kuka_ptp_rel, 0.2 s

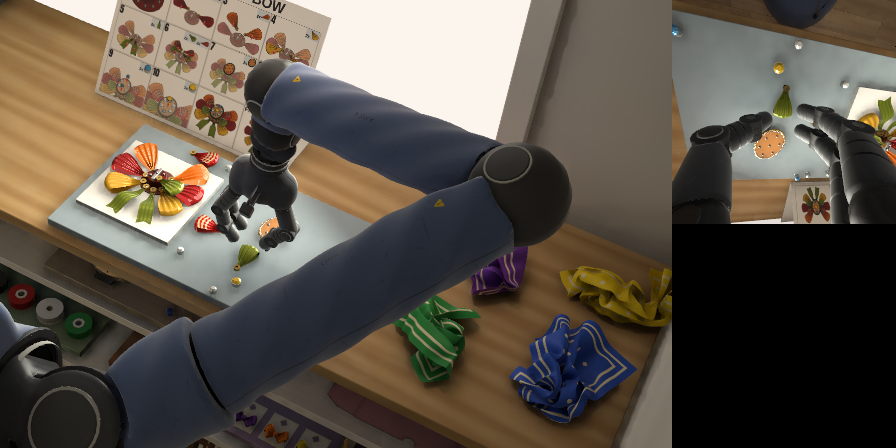R joints 123 40 -117 125 -63 17 80, 627 -135 78, 1 14 -99, -9 99 14, 30, tips 0 -27 177, 15 26 178, -15 25 179. Torso joints 555. Camera -436 -730 1416, 63 27 -73, 47 -88 8

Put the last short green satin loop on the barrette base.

PTP_REL {A1 -0.29, A2 0.03, A3 -0.12, A4 -0.10, A5 0.08, A6 -0.29, A7 -0.19}
GRIP(29.7)
